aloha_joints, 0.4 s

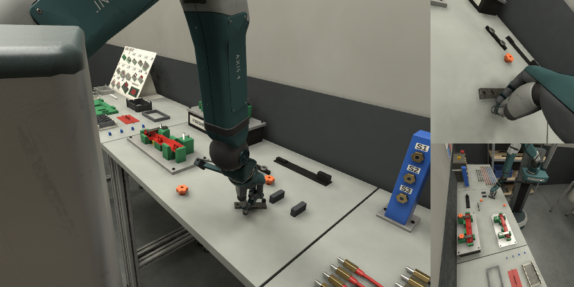R joints 64 47 122 -26 0, 288 -436 5, 0 0 -100, 44 -90 0, 0, tips 15 37 125, 16 56 126, 6 43 75. Torso joints 736. Base. Camera -200 -120 445, 83 -37 -42, -39 -92 3
[1.119, 0.813, 2.135, -0.455, 0.000, 0.00, 0.015, 0.037, 0.125, 0.016, 0.056, 0.126, 0.006, 0.043, 0.075, 0.736, 0.000, 0.000, 0.000]

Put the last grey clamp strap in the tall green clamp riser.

[1.098, 0.824, 2.101, -0.432, 0.004, 0.00, 0.015, 0.037, 0.125, 0.016, 0.057, 0.126, 0.006, 0.043, 0.075, 0.736, 0.000, 0.000, 0.000]
